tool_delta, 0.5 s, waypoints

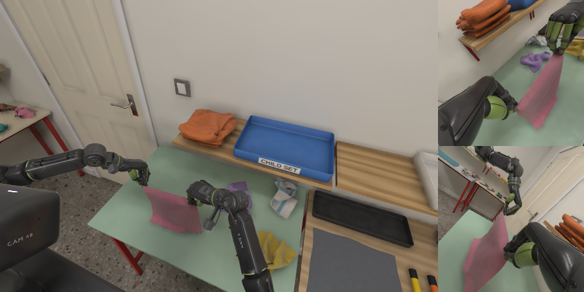R -102 694 460, -34 91 24, -75 -42 52, 0, tips 15 37 125, 23 48 125, 4 51 126, -13 47 121, -28 49 109. L -303 695 546, 17 97 -19, -74 0 -68, 0, tips 13 -41 125, 20 -48 125, 5 -46 124, -12 -47 121, -28 -49 109. Base. Camera 923, 0 67 75, 100 0 0

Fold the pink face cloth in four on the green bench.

R454490547504498505500t503523490i497489496m500493496r500501500l500500500 L468457540500500500500t504479491i499511495m500504498r500500500l500499500 B500500500
